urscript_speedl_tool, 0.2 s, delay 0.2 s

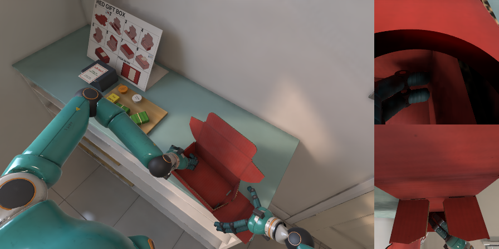R 217 798 203, -55 63 55, -71 0 -71, 126, tips 0 -92 135, 12 92 135, -12 92 135. L 54 807 404, 41 74 54, -78 -2 62, 15, tips 0 16 129, 12 -15 130, -12 -16 131. Base. Camera 1645, 5 82 56, 100 -7 0

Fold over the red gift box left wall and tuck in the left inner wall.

speedl(in_tool([-0.055, -0.002, 0.067, 0.00, 0.00, 0.00]), a=5) # right
rq_move(0) # right
set_thumb([0.000, -0.055, -0.028]) # right
set_index([0.000, 0.026, -0.007]) # right
set_middle([0.000, 0.026, -0.007]) # right
speedl(in_tool([0.000, 0.000, 0.000, 0.00, 0.00, 0.00]), a=5) # left
rq_move(227) # left
set_thumb([0.000, 0.000, 0.000]) # left
set_index([0.000, 0.000, 0.000]) # left
set_middle([0.000, 0.000, 0.000]) # left
set_base([0.000, 0.000, 0.00])
